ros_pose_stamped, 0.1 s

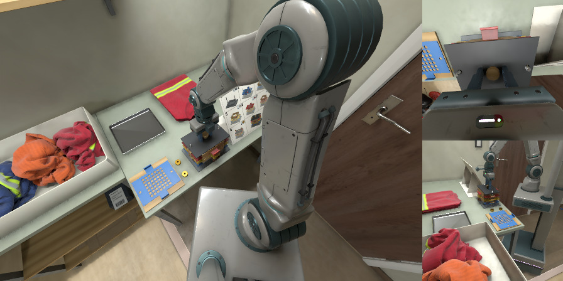R 378 221 134, 0 0 -100, 70 -72 0, 43. Base. Head 6 57. Camera -7 157 703, 54 5 -84, 10 -100 0
pose: {position: {x: 0.3779, y: 0.2208, z: 0.1340}, orientation: {x: 0.927, y: 0.376, z: -0.001, w: 0.001}}
gripper: {position: 0.0428}
base: {forward: 0.0000, left: 0.0000, turn_left: 0.000}
head: {pan: 0.099, tilt: 1.000}

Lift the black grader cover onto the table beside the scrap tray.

pose: {position: {x: 0.3780, y: 0.2210, z: 0.1344}, orientation: {x: 0.927, y: 0.374, z: -0.001, w: 0.001}}
gripper: {position: 0.0378}
